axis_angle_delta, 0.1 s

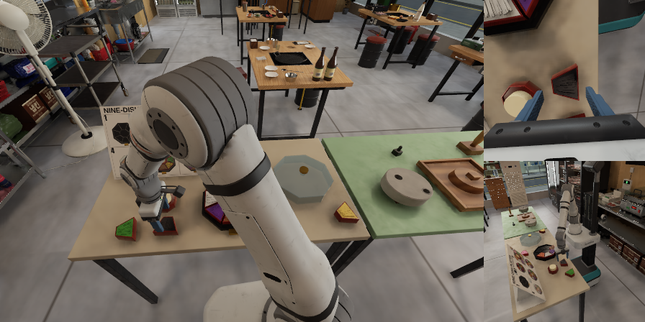R 392 346 874, 0 0 -100, -99 10 0, 74. Base. Camera 4 139 1486, 70 -10 -70, -14 -99 0

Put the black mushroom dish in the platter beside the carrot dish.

position: -0.2 -0.1 -1.1
base: 0.0 0.0 0.0
